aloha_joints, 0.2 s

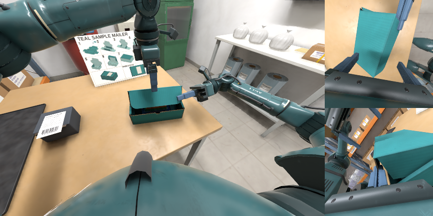R joints 52 57 -57 95 -30 67 -49, 437 -135 137, -14 98 -17, 81 2 -58, 2. L joints 108 7 -88 75 106 -97 -16, 469 -26 217, 2 -1 -100, -100 -8 -2, 110. Torso joints 304. Base. Camera 109 -13 433, 68 -10 -72, -15 -99 0
[1.891, 0.125, -1.543, 1.317, 1.847, -1.694, -0.275, 1.00, 0.905, 0.996, -1.003, 1.653, -0.531, 1.166, -0.850, 0.02, 0.304, 0.000, 0.000, 0.000]

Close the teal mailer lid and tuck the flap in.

[1.875, 0.077, -1.541, 1.260, 1.849, -1.712, -0.353, 1.00, 0.890, 0.996, -0.989, 1.659, -0.560, 1.152, -0.931, 0.00, 0.304, 0.000, 0.000, 0.000]
